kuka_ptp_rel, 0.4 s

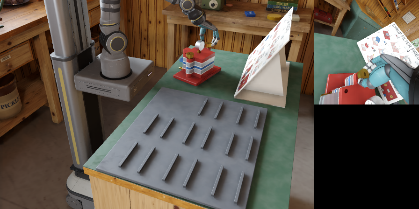R joints -48 -5 -27 119 5 29 -11, 437 172 128, 0 -1 -100, 88 48 0, 24, tips 12 21 104, 18 59 105, 3 58 105. Torso joints 490. Base. Camera 728 -1112 657, -32 77 -55, 92 38 -1

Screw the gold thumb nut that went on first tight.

PTP_REL {A1 1.58, A2 6.97, A3 -6.54, A4 -6.45, A5 26.27, A6 15.74, A7 -45.17}
GRIP(9.1)
SET_thumb({thumb_x 0.2, thumb_y 1.3, thumb_z -0.5})
